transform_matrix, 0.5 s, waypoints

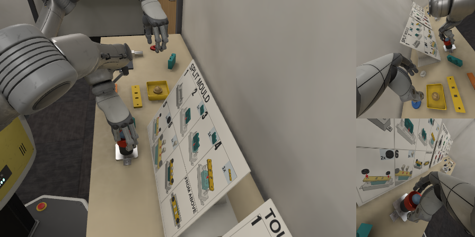R 415 138 70, 0 -1 -100, 64 -77 0, 66, tips 12 10 134, 26 91 136, 6 92 135, -11 43 71. L 458 470 224, 0 0 -100, -64 77 0, 58, tips 13 -14 134, 25 -88 135, 7 -88 135, -11 -44 71. Camera 602 -385 625, -4 75 -66, 100 8 4
right matrix: 0.770 0.638 -0.001 0.415 0.638 -0.770 -0.005 0.138 -0.004 0.004 -1.000 0.070; gripper: 0.066; thumb: 0.012 0.010 0.134; index: 0.026 0.091 0.136; middle: 0.006 0.092 0.135; ring: -0.011 0.043 0.071
left matrix: -0.766 -0.643 -0.001 0.458 -0.643 0.766 -0.003 0.470 0.003 -0.001 -1.000 0.224; gripper: 0.058; thumb: 0.013 -0.014 0.134; index: 0.025 -0.088 0.135; middle: 0.007 -0.088 0.135; ring: -0.011 -0.044 0.071

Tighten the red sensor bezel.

right matrix: -0.029 1.000 -0.001 0.416 1.000 0.029 -0.006 0.139 -0.006 -0.001 -1.000 0.071; index: 0.026 0.091 0.135; middle: 0.006 0.092 0.136
left matrix: -0.770 -0.639 0.001 0.458 -0.639 0.770 0.004 0.470 -0.003 0.002 -1.000 0.224; index: 0.025 -0.087 0.135
